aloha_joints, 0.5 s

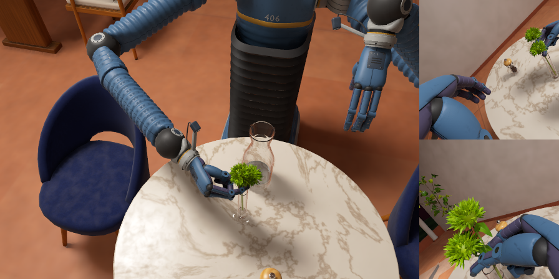R joints 90 37 -86 90 134 -14 30, 856 51 203, -19 96 -23, 98 19 0, 3, tips 17 26 145, 16 50 141, 6 38 76, -9 32 63. L joints 82 44 -34 117 61 -115 48, 673 272 371, 0 0 -100, -100 0 0, 116, tips 15 27 139, 23 -111 142, 6 -111 142, -11 -112 137. Torso joints 230. Camera 1329 116 1003, -59 -19 -79, -27 96 -4
[1.436, 0.760, -0.588, 2.038, 1.063, -2.012, 0.834, 1.00, 0.015, 0.027, 0.139, 0.023, -0.111, 0.142, 0.006, -0.111, 0.142, -0.011, -0.112, 0.137, 1.567, 0.649, -1.501, 1.569, 2.330, -0.241, 0.523, 0.02, 0.017, 0.026, 0.145, 0.016, 0.050, 0.141, 0.006, 0.038, 0.076, -0.009, 0.032, 0.063, 0.230]

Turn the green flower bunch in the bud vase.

[1.436, 0.760, -0.588, 2.038, 1.063, -2.012, 0.834, 1.00, 0.015, 0.027, 0.139, 0.023, -0.111, 0.142, 0.006, -0.111, 0.142, -0.011, -0.112, 0.137, 1.567, 0.649, -1.501, 1.569, 2.330, -0.241, 0.524, 0.16, 0.015, 0.015, 0.145, 0.014, 0.064, 0.142, 0.006, 0.037, 0.077, -0.009, 0.031, 0.069, 0.230]
